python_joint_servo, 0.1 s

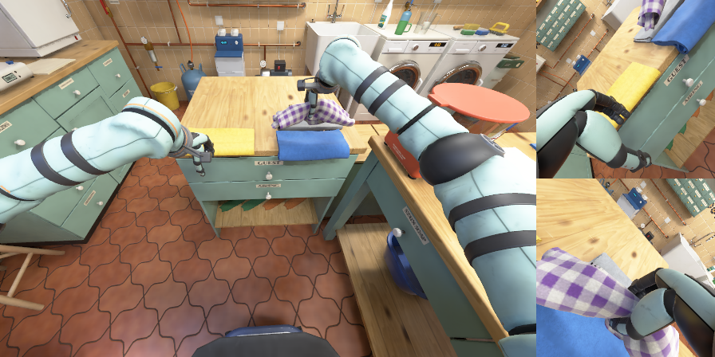R joints 95 41 -49 59 81 -89 61, 749 -168 938, 0 0 -100, 100 0 0, 14, tips 12 26 104, 18 53 105, 4 54 105. L joints 79 59 -48 117 85 -103 94, 563 137 905, 4 -1 -100, -99 14 -4, 53, tips 12 -7 105, 18 -72 105, 3 -72 105. Torso joints 139. Base. Head -3 34. Camera 222 -4 1241, 64 -4 -77, -5 -100 1
right.servo_j([1.651, 0.713, -0.861, 1.030, 1.417, -1.559, 1.069])
right.gripper.move(0.014)
right.move_thumb(0.012, 0.026, 0.104)
right.move_index(0.018, 0.053, 0.105)
right.move_middle(0.004, 0.054, 0.105)
left.servo_j([1.379, 1.036, -0.843, 2.049, 1.486, -1.795, 1.644])
left.gripper.move(0.053)
left.move_thumb(0.012, -0.007, 0.105)
left.move_index(0.018, -0.072, 0.105)
left.move_middle(0.003, -0.072, 0.105)
torso.move(0.139)
base.move(0.000, 0.000, 0.000)
head.move(-0.052, 0.600)

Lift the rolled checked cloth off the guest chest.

right.servo_j([1.652, 0.712, -0.861, 1.028, 1.417, -1.560, 1.069])
right.gripper.move(0.000)
right.move_thumb(0.014, 0.039, 0.100)
right.move_index(0.018, 0.044, 0.102)
right.move_middle(0.004, 0.051, 0.104)
left.servo_j([1.378, 1.037, -0.842, 2.049, 1.485, -1.794, 1.642])
left.gripper.move(0.054)
base.move(-0.006, -0.002, 0.000)
head.move(-0.052, 0.602)
